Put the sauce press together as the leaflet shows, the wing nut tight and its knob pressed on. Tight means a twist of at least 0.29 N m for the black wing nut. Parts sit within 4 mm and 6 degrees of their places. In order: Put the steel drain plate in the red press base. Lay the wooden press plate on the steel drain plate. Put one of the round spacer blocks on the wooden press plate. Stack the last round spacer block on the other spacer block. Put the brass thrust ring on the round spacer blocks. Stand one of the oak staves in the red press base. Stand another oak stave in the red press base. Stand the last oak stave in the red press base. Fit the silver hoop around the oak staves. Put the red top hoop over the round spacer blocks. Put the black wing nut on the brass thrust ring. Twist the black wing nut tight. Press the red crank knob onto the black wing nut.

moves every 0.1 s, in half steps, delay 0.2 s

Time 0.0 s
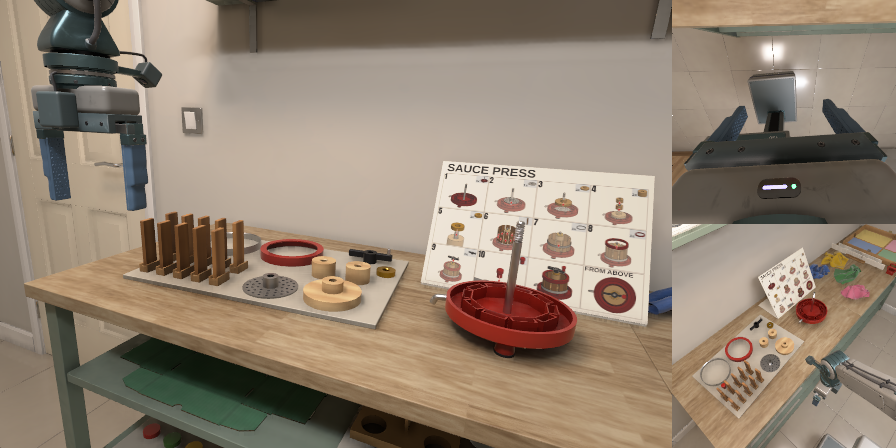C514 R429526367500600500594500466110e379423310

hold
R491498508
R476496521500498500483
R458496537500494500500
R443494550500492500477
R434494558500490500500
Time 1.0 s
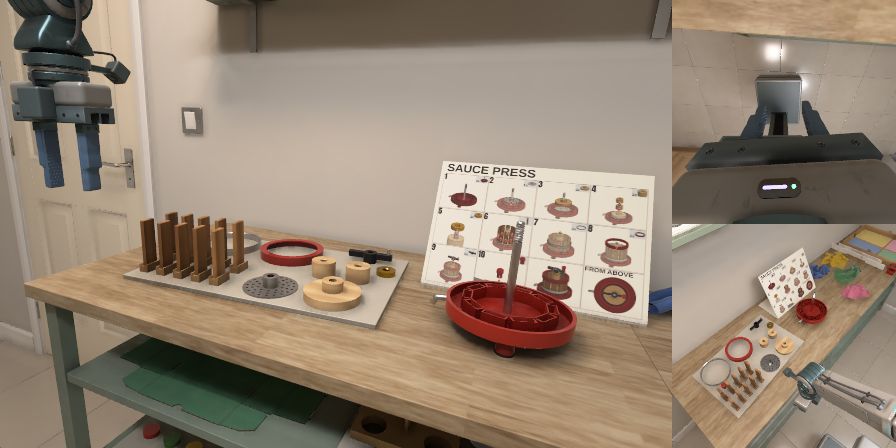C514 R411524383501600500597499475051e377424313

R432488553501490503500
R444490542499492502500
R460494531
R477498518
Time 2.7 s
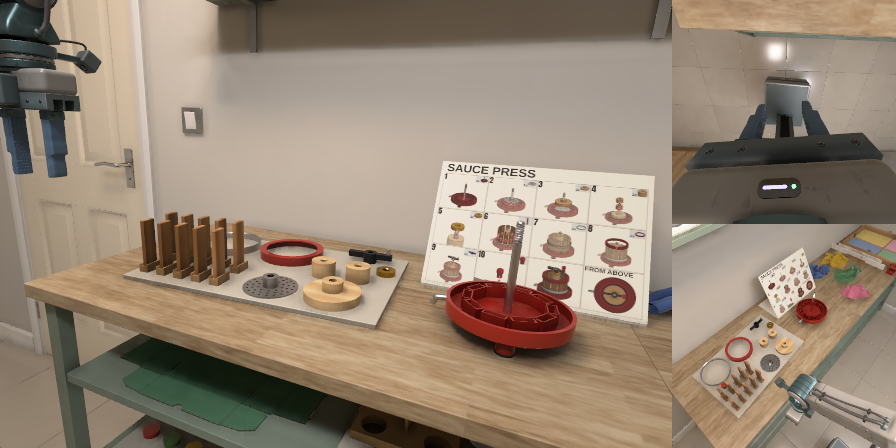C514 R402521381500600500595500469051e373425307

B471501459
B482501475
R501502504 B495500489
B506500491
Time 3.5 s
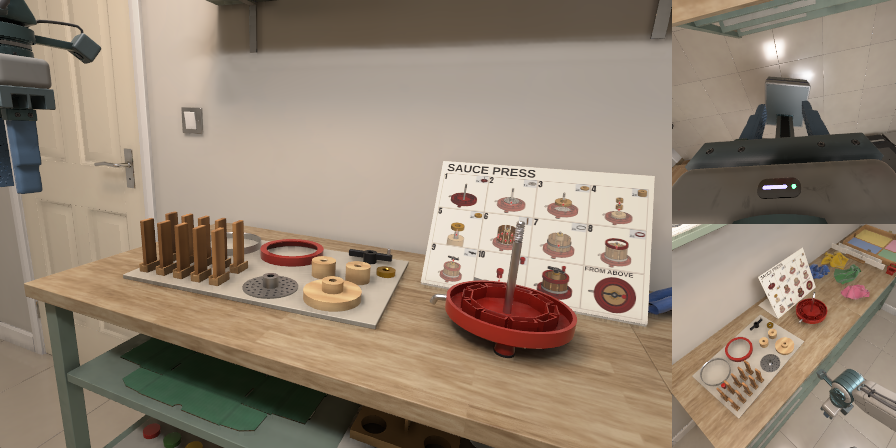C514 R415521358500600500587500450051e372425291

B546497432
R503500499 B550497427
B553496425
B553496424
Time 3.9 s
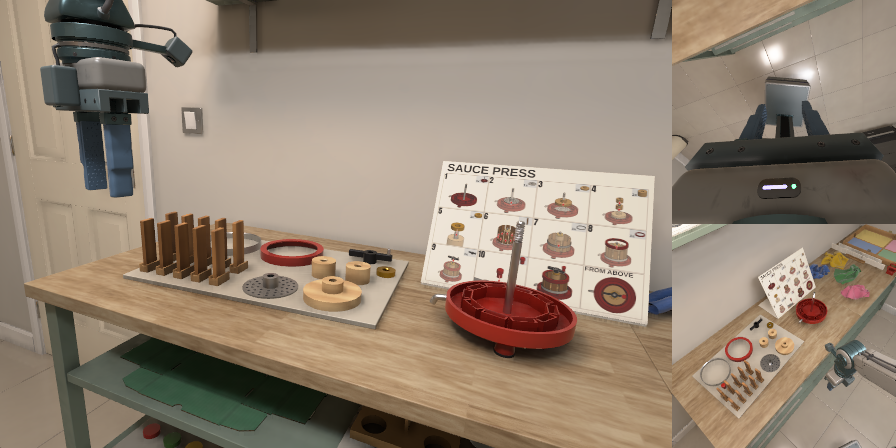C514 R442521358500600500577500436051e388425299

B552496426
B548497432
B543497439
B536498448
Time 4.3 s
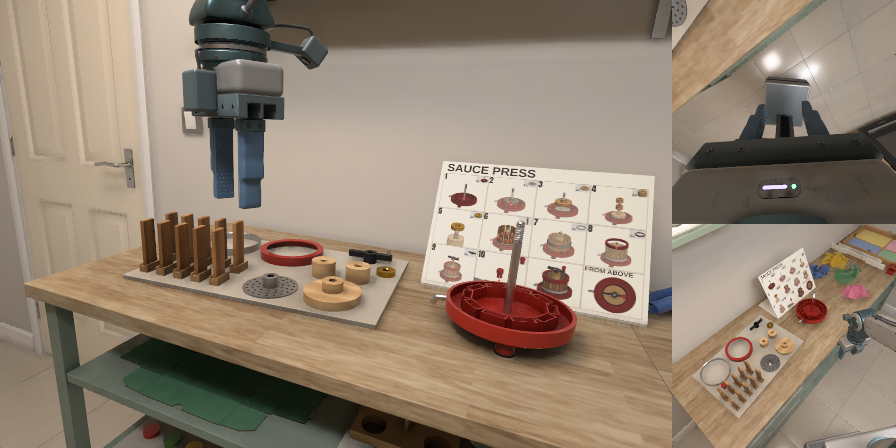C514 R478521351500600500561500421051e412425307

B529498461
B520499474
B510499488
R495498503 B504499501
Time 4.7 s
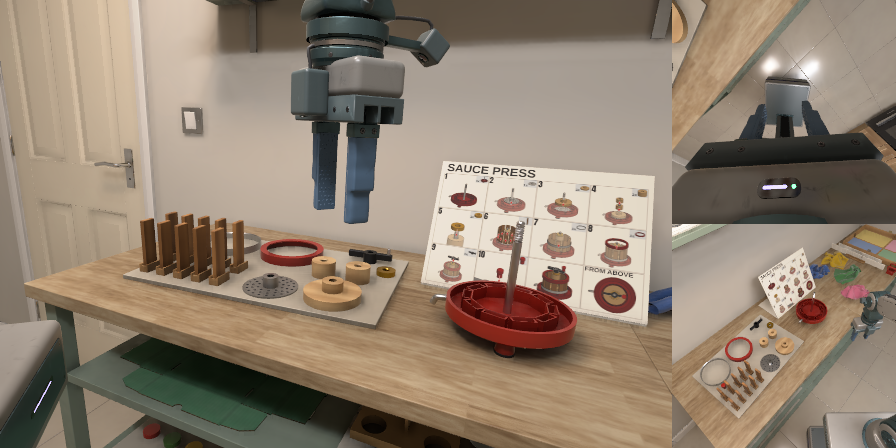C514 R503521341500600500547500412051e430425308

B504499512
B509500522
B515500534
B520500544
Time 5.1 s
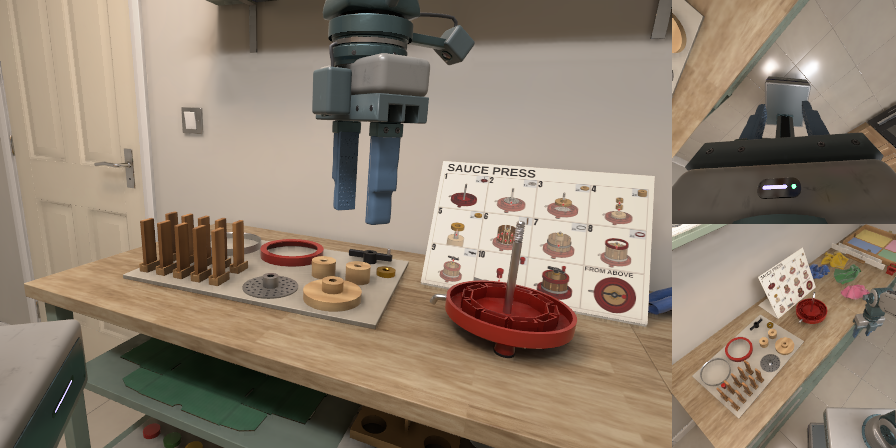C514 R506520342500600500546500411051e433425309

B523501554
R499500502 B527501564
B530502571
B533502577
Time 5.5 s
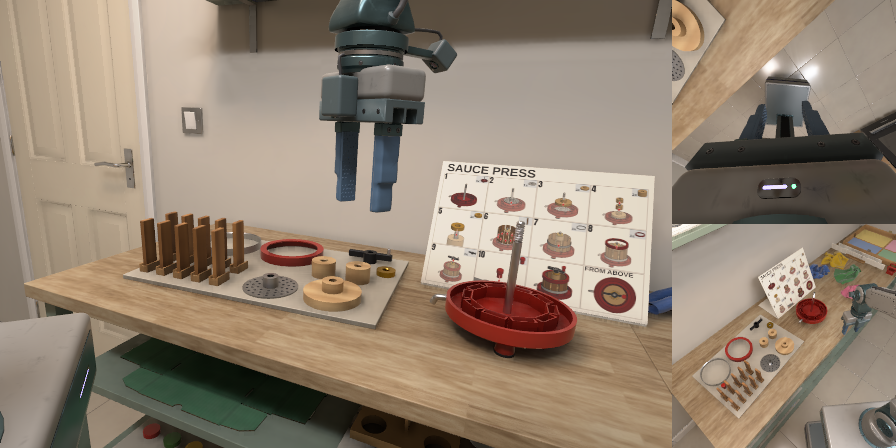C514 R507521356500600500556500417051e439425315

B535502581
B536503583
B536503585
B535503584
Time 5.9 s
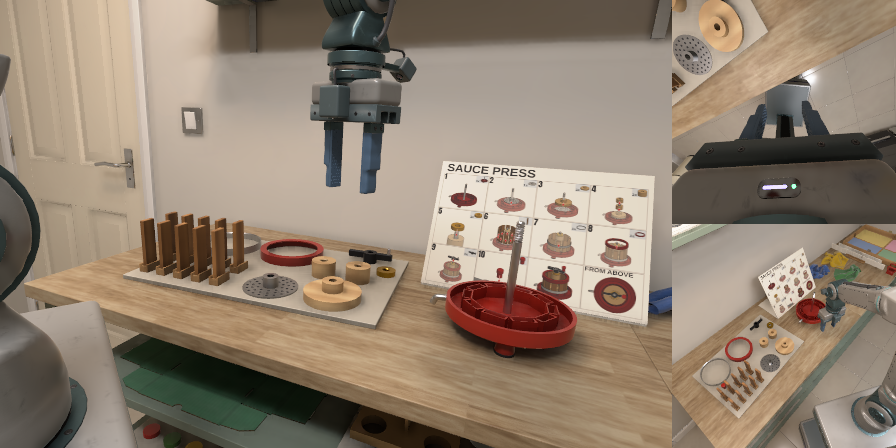C514 R504521383500600500572500431051e446425328

B535503580
B533503576
B531503570
B528502563
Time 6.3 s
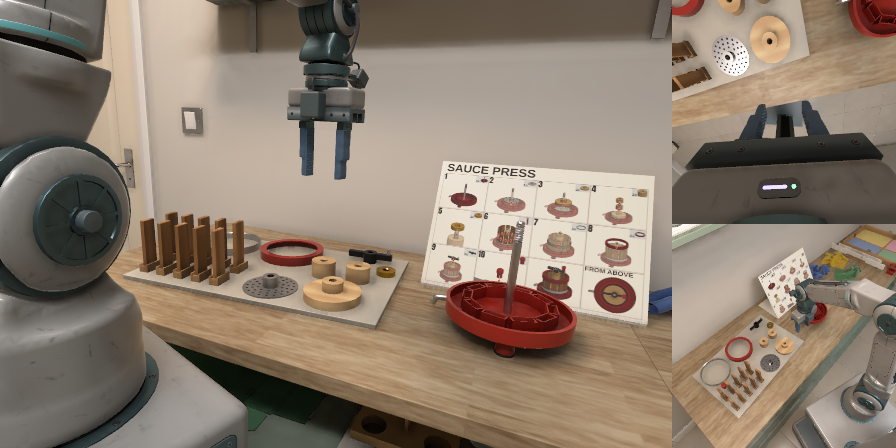C514 R493521411500600500587500451051e450425344

B525502554
B520502545
B516501535
R501500498 B511501523
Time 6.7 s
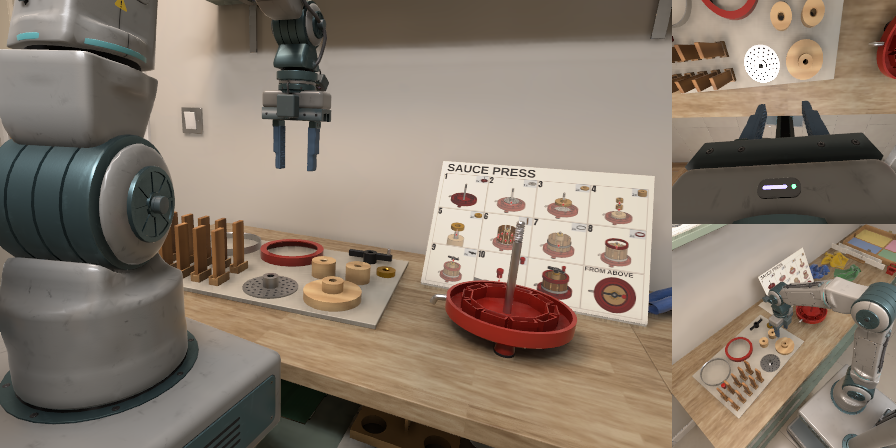C514 R481521431500600500595500468051e451425357

B506501512
R503500499
hold
hold
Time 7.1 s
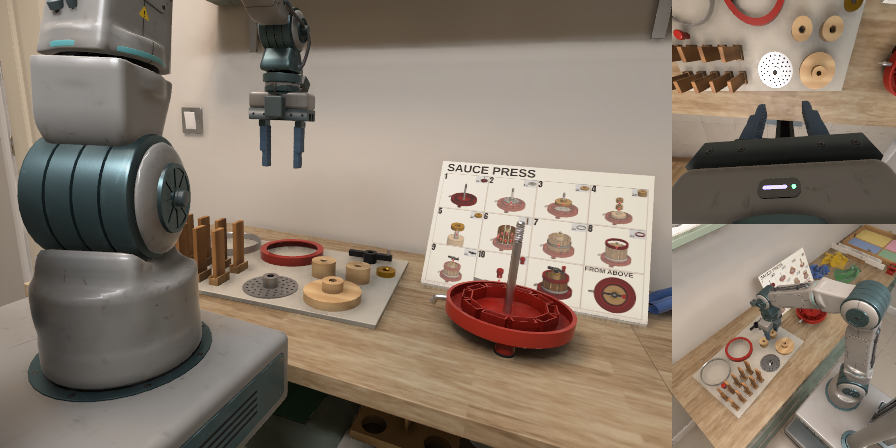C514 R474521439500600500597500476051e451425362

hold
hold
hold
R497516508 B500500500
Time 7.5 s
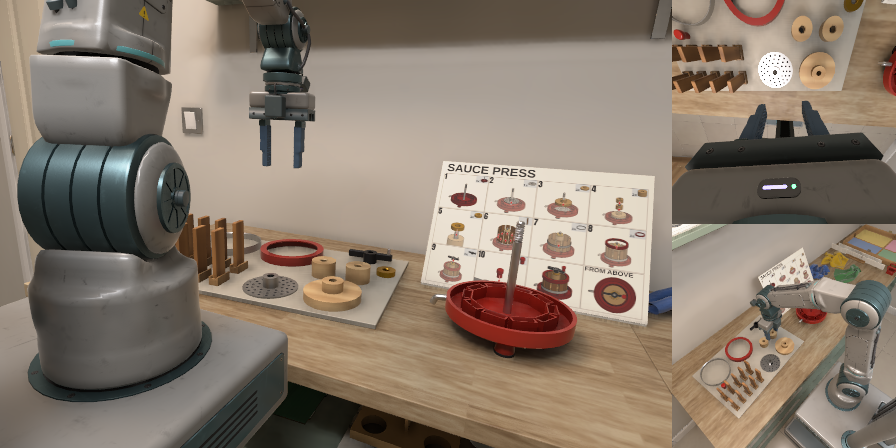C514 R475521438500600500597500476051e451425362

R494534519503500499504
R489554532507498498500
R487568538513498498500
R489582539520498496500
